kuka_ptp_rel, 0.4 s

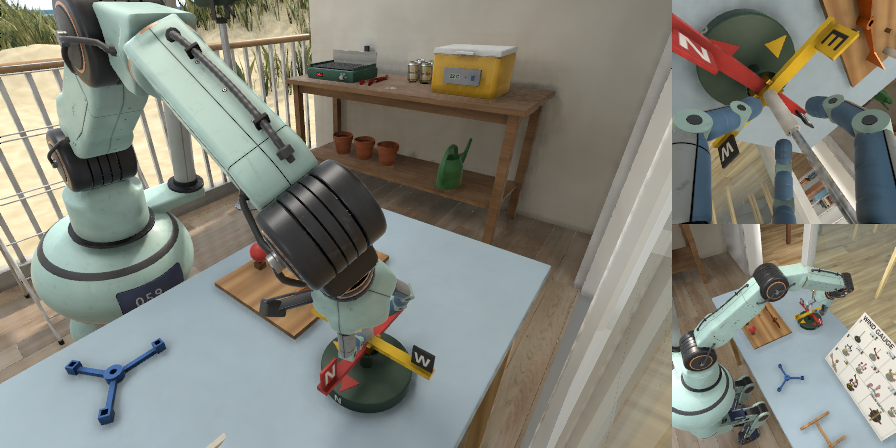R joints 6 38 66 30 80 -123, 554 67 885, -17 50 -85, -26 81 53, 46, tips 0 -31 147, 27 15 147, -27 15 146. Torso joints 155. Base. Camera 758 -238 1240, -55 66 -51, 78 63 -2

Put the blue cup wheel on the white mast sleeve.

PTP_REL {A1 2.20, A2 0.95, A3 -4.41, A4 -0.47, A5 4.06, A6 -0.12}
GRIP(46.3)
